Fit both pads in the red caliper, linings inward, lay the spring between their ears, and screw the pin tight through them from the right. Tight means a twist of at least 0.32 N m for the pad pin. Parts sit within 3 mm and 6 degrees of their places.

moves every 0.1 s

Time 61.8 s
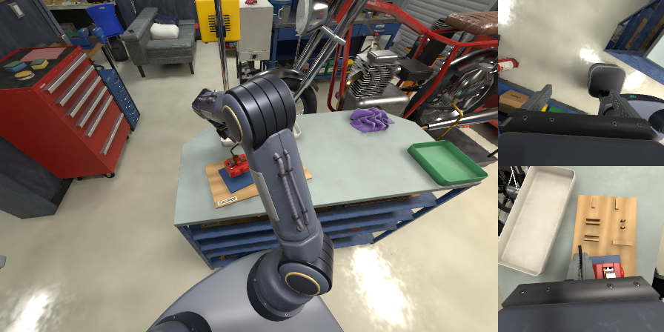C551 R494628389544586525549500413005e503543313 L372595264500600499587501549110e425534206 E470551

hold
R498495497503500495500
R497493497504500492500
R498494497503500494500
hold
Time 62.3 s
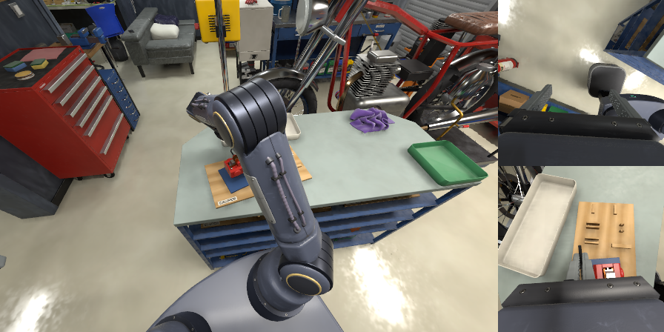C551 R494627389550582529549500413005e500543311 L372595264500600499587500549110e425534206 E470551

hold
R499498498
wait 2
R499498498499500501500
R500500499498500504500
R500501499497500506500
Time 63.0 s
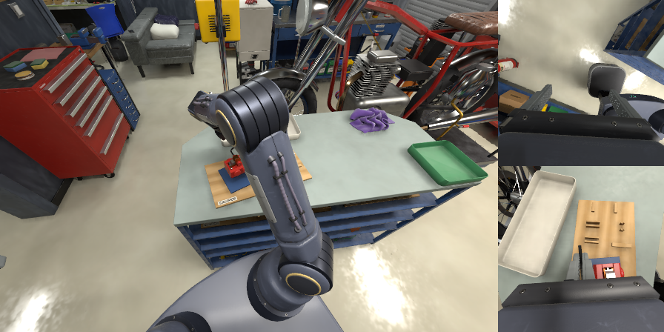C551 R494627389547584527549500413005e501543312 L372595264500600499587500549110e425534206 E470551

R500501499497500506500
R500501500497500505500
R500502501497500505500
R499502501497500505500
R499501502498500504500
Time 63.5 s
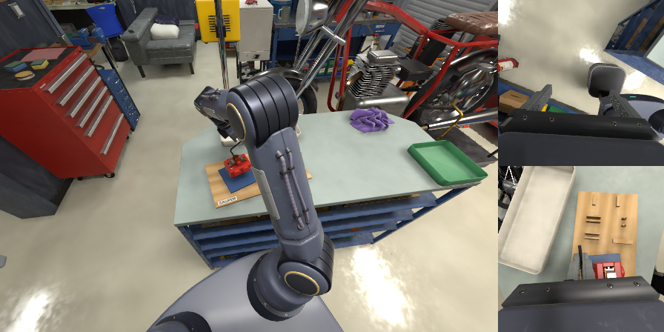C551 R494629390540589522549500413005e504543314 L372595264500600499587500549110e425534207 E470551

R499501503499500503500
R498500503499500503500
R500500503
R501500501
hold
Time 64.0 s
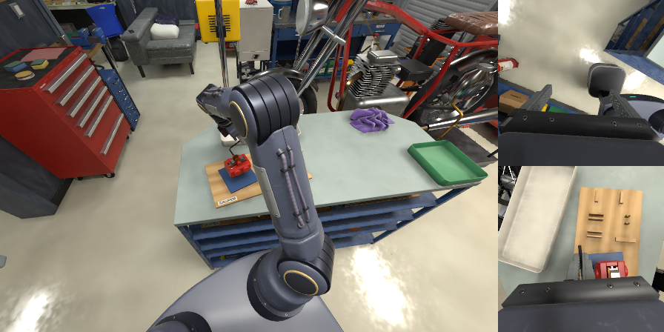C551 R493629391537590521549500413005e505543316 L372595264500600499587500549110e425534207 E470551

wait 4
R502499499
hold
hold
hold
R495500510
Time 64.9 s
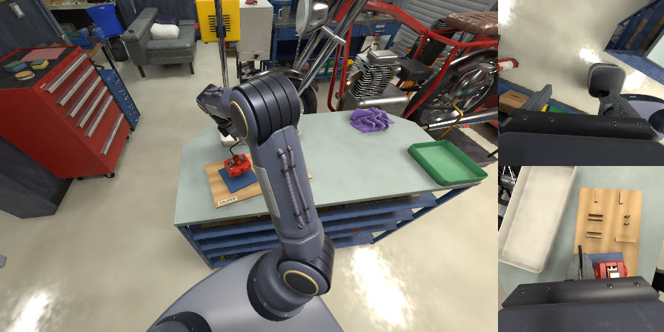C551 R494629391538590521550500413005e506543316 L372595264500600499587500549110e425534207 E470551

R491501520500501501500
R497503520501506503500
R509505514503512506500
R526509504505520510500
R540514495506529514500
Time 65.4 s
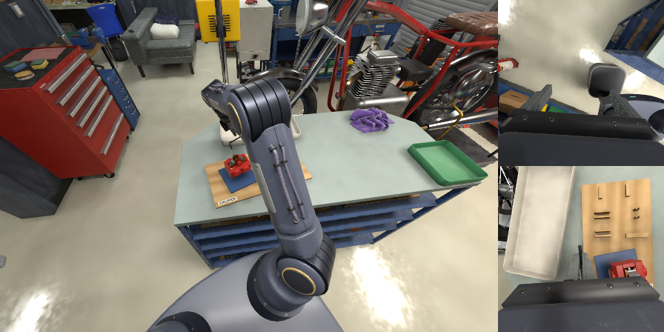C551 R496632399534592519533507406005e505547321 L372595264500600499587500549110e425534206 E470551

R550516491506535516500
R553517490504537516500
R553517490503539515500
R555518491502540514500
R554517491500540513500
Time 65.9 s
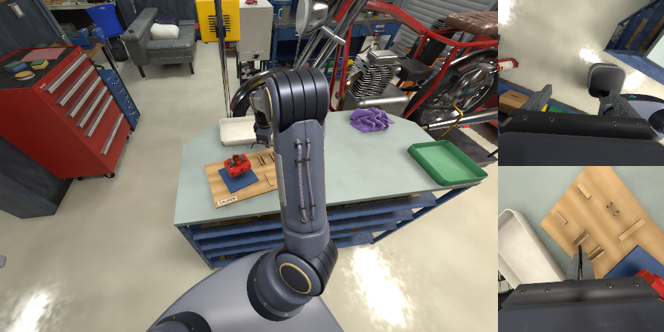C551 R524642394516598508461514409005e520543322 L372595264500600499587500549110e425534207 E470551

R554516490498540512500
R554516490497540511500
R551516491496538510500
R542515492496532508500
R530514494497523505500
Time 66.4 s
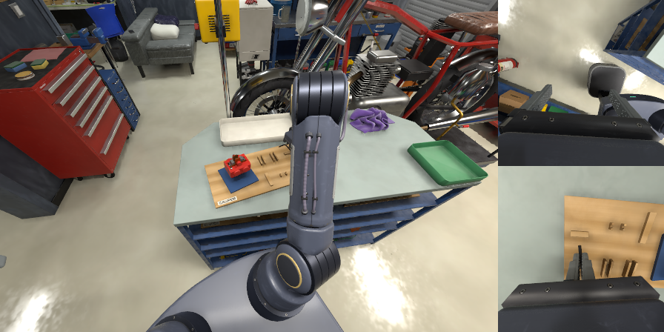C551 R550651389498600497410497456005e531547330 L372595264500600499587500549110e424534207 E470551

R516515496499512502500
R507516498
R501510499500500500500
hold
hold
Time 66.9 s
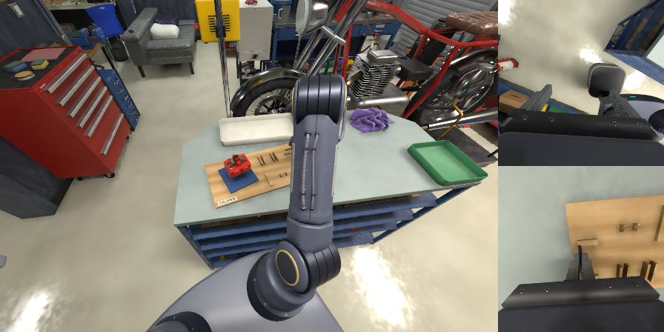C551 R555657388496600496406495466005e533551333 L372595264500600499587501549110e425534207 E470551

hold
hold
hold
R499499499
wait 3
R501500499
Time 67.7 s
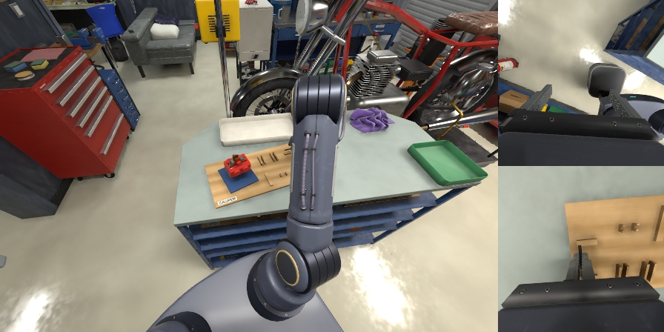C551 R554657388496600496406495466005e533550333 L372595264500600499587501549110e425534207 E470551

R501503499501501499500
R501505499502501499500
R501504499501500499500
R501504499
R500504499
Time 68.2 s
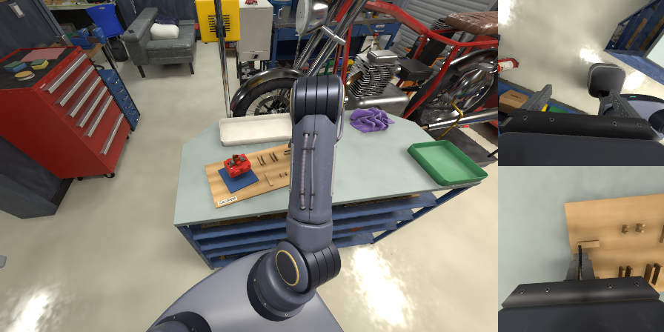C551 R555659388497600498406496466005e532551334 L372595264500600499587501549110e425534207 E470551

R500503499
R500499499
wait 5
R501499499500500500515
R500499499500500500514
hold
hold
hold
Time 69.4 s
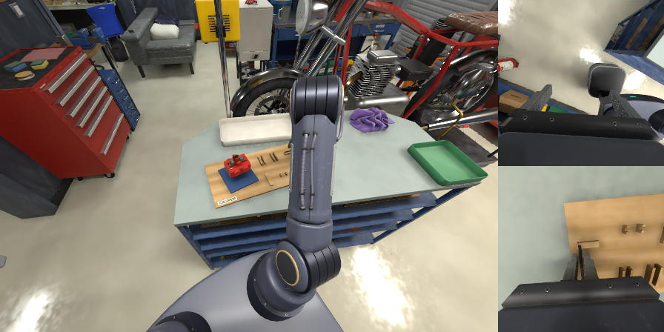C551 R555659388497600498406496466018e532551334 L372595264500600499587501549110e425534207 E470551

hold
hold
R501492499
R501483499
R501474500501500500500
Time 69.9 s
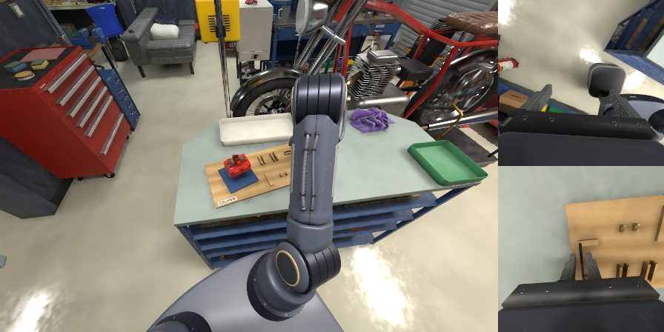C551 R555655388497600498406496466019e532550332 L372595264500600499587501549110e425534207 E470551

R500468499501500500540
R500462499501500499540
R500457500500500498540
R501457500500500498540
R501463499501500499500
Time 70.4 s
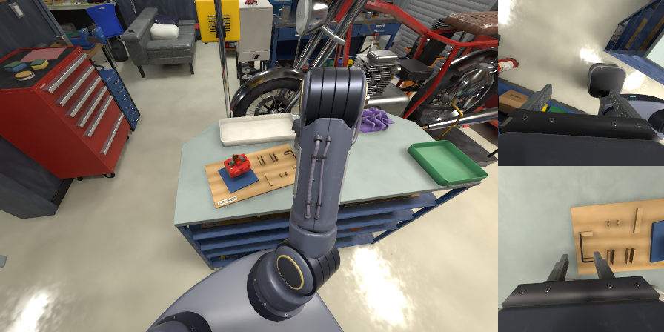C551 R555634388499600499406499466056e533542323 L372595264500600499587501549110e425534207 E470551

R501472499
R501481499500500499500
R500490500
R500497499
R501499499
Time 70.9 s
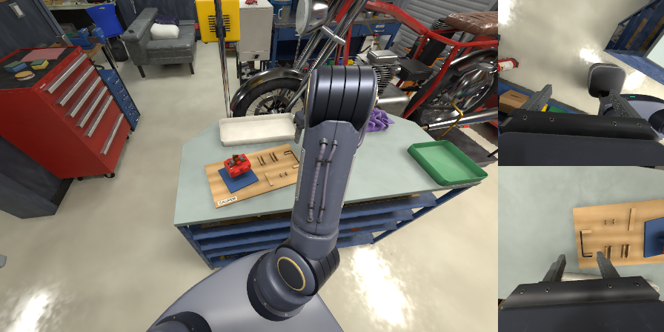C551 R555627388500600500406500466059e534540319 L372595264500600499587501549110e424534207 E470551

hold
hold
hold
hold
hold
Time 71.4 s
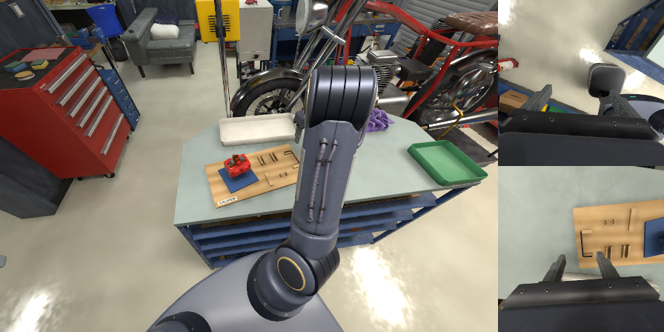C551 R555627388500600500406500466059e534540319 L372595264500600499587501549110e425534207 E470551

hold
hold
hold
hold
hold
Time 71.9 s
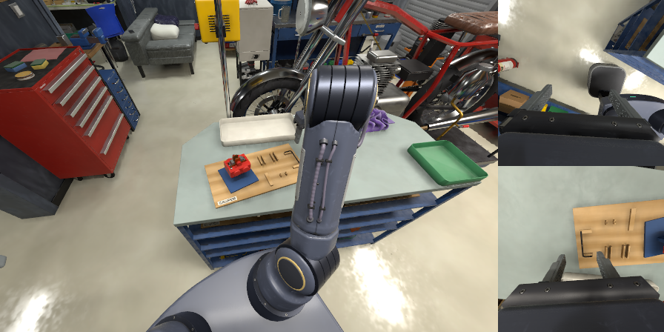C551 R555627388500600500406500466059e534540319 L372595264500600499587501549110e425534207 E470551

done
